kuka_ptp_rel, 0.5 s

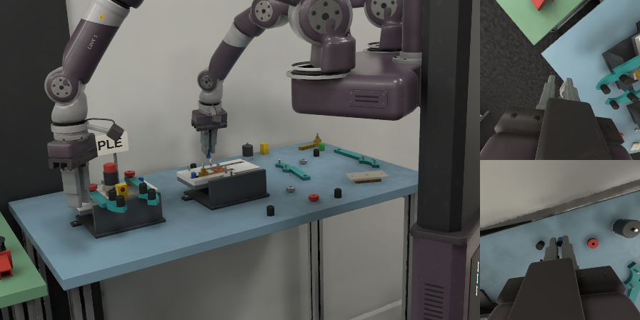R joints -3 79 11 49 -14 30 46, 624 -188 58, 20 -11 -97, -52 -85 -1, 12. L joints 37 55 18 71 -1 34 -21, 445 480 141, 0 1 -100, 28 -96 -1, 21. Torso joints 903. Base. Camera -457 1250 527, 54 -80 -27, -84 -55 -5

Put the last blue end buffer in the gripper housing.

R: PTP_REL {A1 -9.20, A2 -24.59, A3 17.27, A4 21.03, A5 -14.66, A6 -6.47, A7 45.87}
R: GRIP(0.4)
L: PTP_REL {A1 -0.09, A2 0.07, A3 -0.04, A4 -0.09, A5 -0.07, A6 0.08, A7 0.15}
